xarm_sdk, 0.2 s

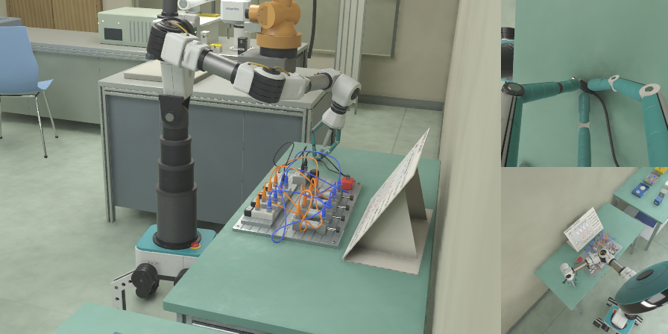R 548 14 20, -30 16 -94, 83 -44 -34, 11, tips 0 -13 198, 10 6 198, -10 5 198. Base. Camera 683 -2142 787, -17 92 -36, 98 19 3
arm.set_servo_cartesian([547.7, 14.4, 19.9, -159.9, 0.0, 61.8])
arm.set_gripper_position(54)
arm.move_thumb(0.0, -12.9, 198.4)
arm.move_index(10.4, 5.8, 198.0)
arm.move_middle(-9.6, 5.3, 198.2)
base.move(0.0, 0.0, 0.0)

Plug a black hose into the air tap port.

arm.set_servo_cartesian([545.2, 15.5, 15.8, -160.0, -0.1, 61.8])
arm.set_gripper_position(31)
arm.move_thumb(0.0, -11.2, 197.5)
arm.move_index(7.9, 5.0, 197.2)
arm.move_middle(-7.3, 3.9, 197.5)
base.move(0.1, 0.1, 0.0)
